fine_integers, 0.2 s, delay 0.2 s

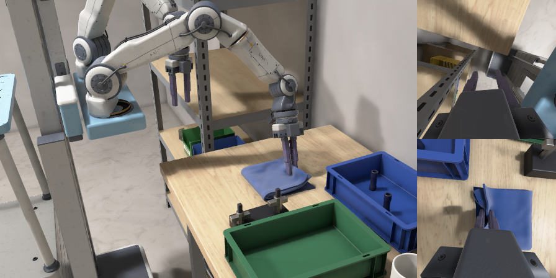R 735 -470 33, -9 -41 -91, -100 1 9, 8. L 504 -157 184, -5 -3 -100, -93 -37 6, 40. Camera 178 -1421 699, 27 85 -45, 94 -34 -6
73466,-47039,3305,19565,-19441,3314,830,50379,-15739,18403,25584,-17266,-332,4032

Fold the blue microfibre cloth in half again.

73798,-47033,3972,19496,-19382,3085,4830,50419,-15723,18397,25590,-17270,-329,4032
